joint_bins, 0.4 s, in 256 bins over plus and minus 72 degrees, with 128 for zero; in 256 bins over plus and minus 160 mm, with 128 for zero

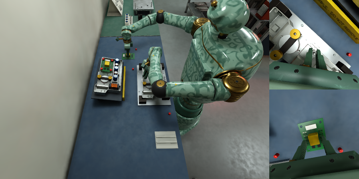R joints 92 46 -97 72 -118 93 -3, 573 -352 39, 0 0 -100, 1 -100 0, 47. L joints 90 -1 -94 95 108 -121 -13, 435 -47 72, 28 16 -95, 50 -87 0, 12. Torso joints 308. Base. Camera 504 557 819, 1 -55 -84, -100 0 -1

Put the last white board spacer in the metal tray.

124 127 129 126 128 123 130 47 128 128 128 128 128 128 128 63 128 128 128 128
